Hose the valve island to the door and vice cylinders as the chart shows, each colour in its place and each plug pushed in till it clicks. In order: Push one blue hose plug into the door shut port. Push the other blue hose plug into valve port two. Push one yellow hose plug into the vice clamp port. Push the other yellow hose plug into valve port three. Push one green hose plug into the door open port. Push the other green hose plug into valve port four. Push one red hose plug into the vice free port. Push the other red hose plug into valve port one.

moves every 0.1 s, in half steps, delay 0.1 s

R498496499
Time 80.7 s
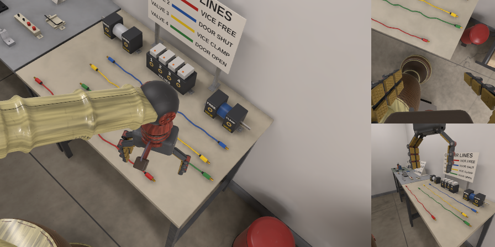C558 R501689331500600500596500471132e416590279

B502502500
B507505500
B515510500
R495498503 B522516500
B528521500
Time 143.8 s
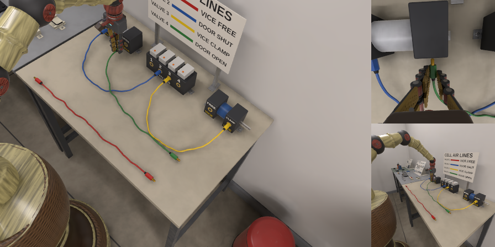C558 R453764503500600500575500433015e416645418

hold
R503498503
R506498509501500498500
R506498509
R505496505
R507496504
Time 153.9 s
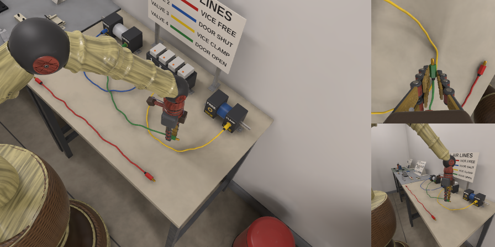C558 R514756393500600500469500405016e442619360

R490496560502462500500
R490496560502462500500
R490496560500464502500
R490496560500464502500
R490496562502462500500
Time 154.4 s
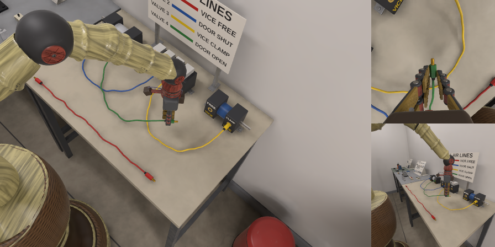C558 R512756410500600499503499400016e442622368

R488496561502462500500
R490496560502462500500
R490498560502464500500
R492500560502464500500
R492502560500462500500
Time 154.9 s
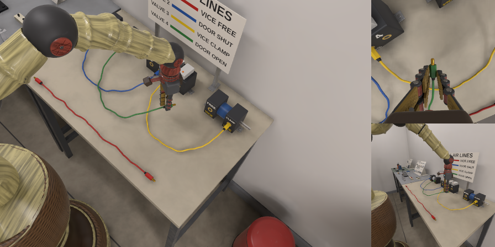C558 R510756427500600500538500407016e441626377

R495510557500462500500
R501516555502464500500
R507520554502464500500
R514518550502466500500
R518510539502478500500
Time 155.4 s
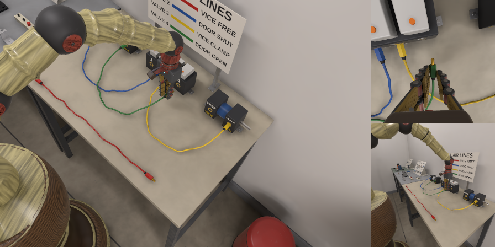C558 R511761444500600499570500429016e444636388

R514502525
R507498511501498498500
hold
hold
hold
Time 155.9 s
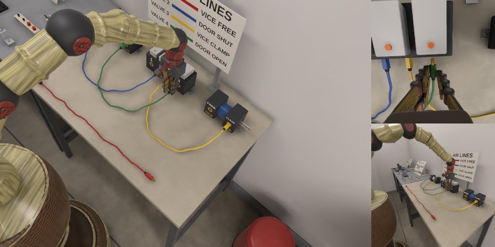C558 R514763449500600500575500434016e446639390

hold
R498498500
hold
R498496500
hold
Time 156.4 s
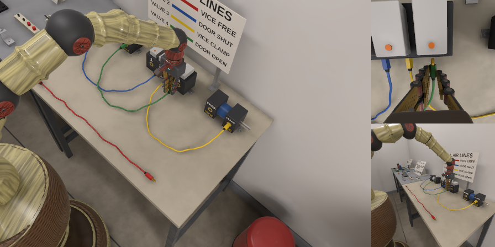C558 R514763449500600500575500433016e446639390

hold
R503494503
R508494506500498500500
R508496506
R503498505
R504496507
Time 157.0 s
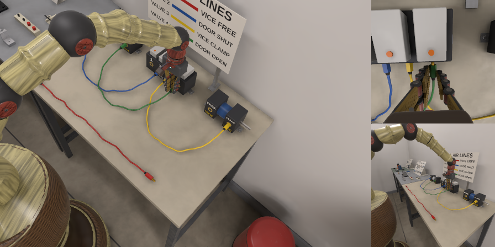C558 R516763451500600500575500434016e447641391

R504494507
R503496505
hold
hold
hold
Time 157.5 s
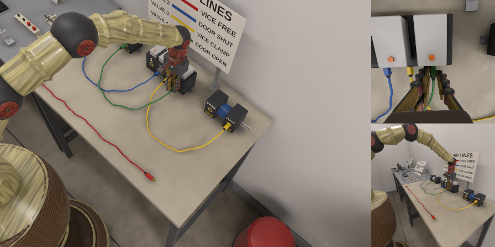C558 R516763452500600499575500434016e448642392

R503496505
R509496510
R512498516
R512498516
R512498516
R512498516
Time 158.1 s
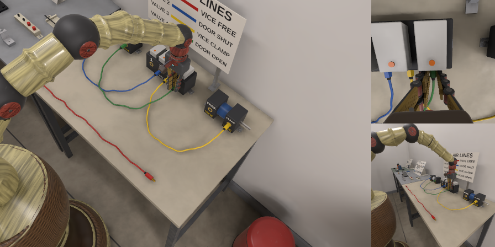C558 R518763453499600499575500434016e449645393

R506498507
R503496503
R498496499
R495496495
R492496494
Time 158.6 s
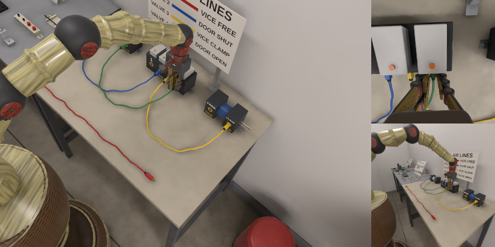C558 R518763454499600499575500434016e449645393

hold
hold
R495496497500500500514
R498496499
hold
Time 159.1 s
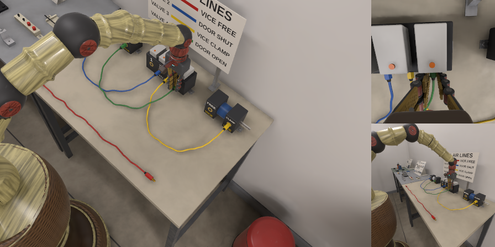C558 R518763454501600500575500434016e448643392

hold
hold
hold
hold
hold
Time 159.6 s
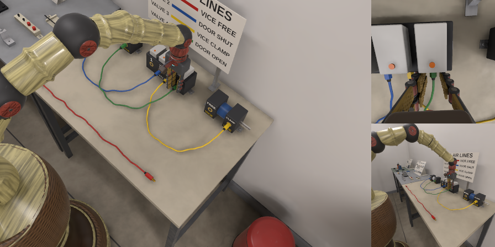C558 R518763454500600500575500434030e448644392

hold
hold
R498494499
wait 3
R489482490
R483466480
R474452463500508500500
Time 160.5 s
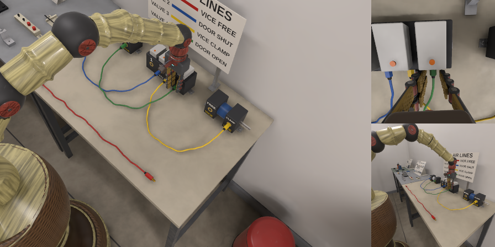C558 R517760452501600500575500434030e447640391

R469452448500518500500
R470460437500528500500
R476472428499534502500
R481488422499538502500
R483496422498538500500
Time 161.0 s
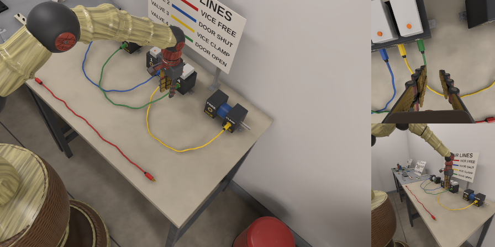C558 R510752435500600500555500417030e440626380

R482498420498538500500
R482496420500538500500
R482496420500540500500
R482496418498538500500
R482498420498538500500
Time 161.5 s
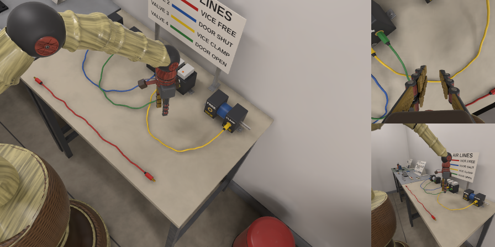C558 R506752413500600500522500402030e436618368

R482498420498538500500
R482496420498538500500
R482496420500538500500
R482498420500538500500
R482498420498538500500
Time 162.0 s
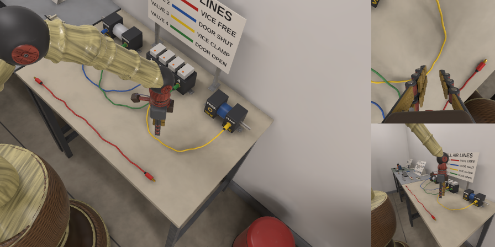C558 R502752394500600501490501401030e433614359

R482498420498538500500
R483500422498538500500
R482504420498538500500
R482508420498538500500
R481514424500538500500
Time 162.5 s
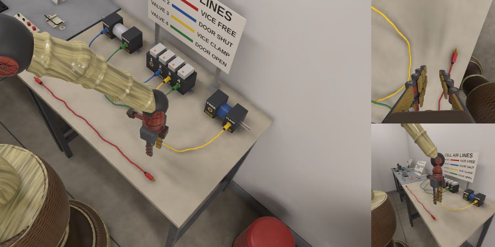C558 R498754370500600500452500412030e430609347

R483518430500536500500
R484520444498524500500
R489514464498512500500
R494506483
R497500495
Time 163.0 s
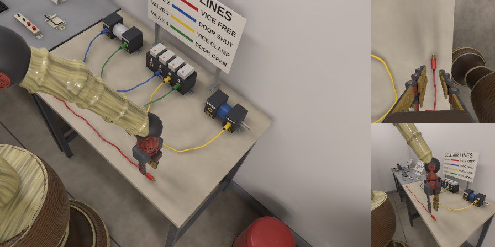C558 R495759358500600501436500424030e430610343

hold
R498496499
R498498499
R500514498
R500534498
R500548498
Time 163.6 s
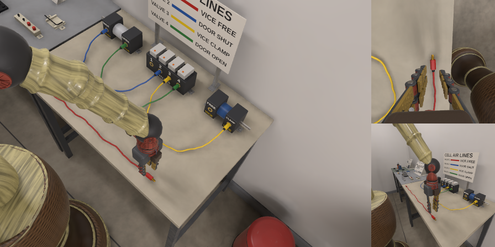C558 R495761358500600500436500423030e433612343

R498552499
R496542499
R496526499
R498510499
hold
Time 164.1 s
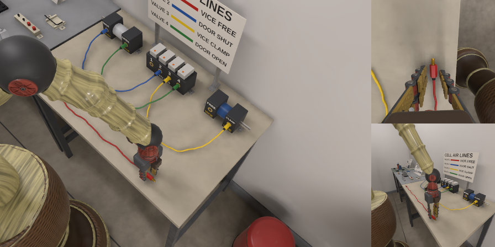C558 R496772358499600500436500423030e438617344

hold
R498496499500500498470
hold
R498496499500500500500
hold
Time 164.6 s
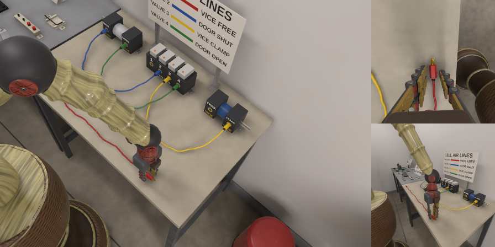C558 R495773358500600500436500423029e439617344

hold
hold
hold
hold
hold
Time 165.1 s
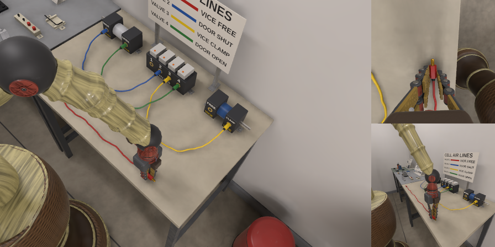C558 R495773358500600500436500423016e439617344

hold
R498494499
R498482499
R498466500500498500500
R501448504500486500500
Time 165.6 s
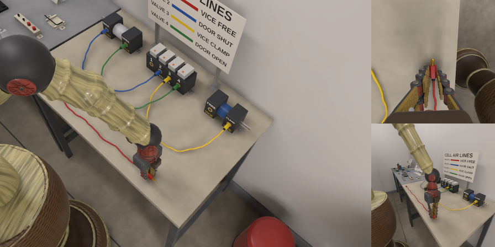C558 R495770358500600500436500423015e437615344

R506436509500472500500
R518438522500464500500
R529450536500462500500
R541470548500462502500
R544486553500462502500
